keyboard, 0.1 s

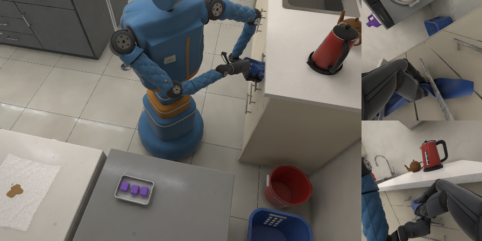R 379 1015 1043, 33 54 78, 94 -24 -23, 0, tips 17 37 125, 24 51 125, 6 52 125, -13 48 121. L 517 1199 1080, 96 17 -22, 22 1 98, 1, tips 15 -30 124, 24 -51 125, 6 -45 63, -14 -43 57. Camera 1888, -1 85 53, 100 1 0

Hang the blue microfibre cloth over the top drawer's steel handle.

L> x1 thumb -1 5 2 index 0 -6 3 middle 0 1 2
